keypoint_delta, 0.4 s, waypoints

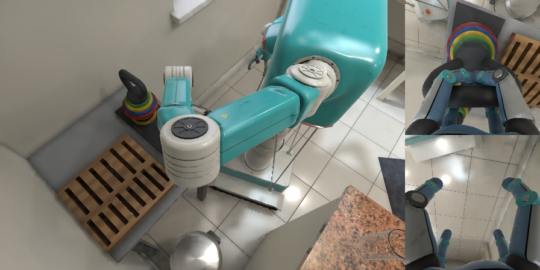R 334 1002 962, 0 100 0, -22 0 98, 109, tips 0 -61 123, 61 0 123, 0 62 124, -61 0 123. L -51 710 427, 0 100 1, 35 1 -94, 2, tips 0 8 120, 5 0 119, 0 -7 119, -6 0 119. Base. Camera 1670, 2 88 47, 100 -2 0

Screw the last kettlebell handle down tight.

R500500500499500504501500495t500500500i500500500m500500500r500500500 L501500500504500487494500512t500510501i510500502m500490501r490500502 B500500500
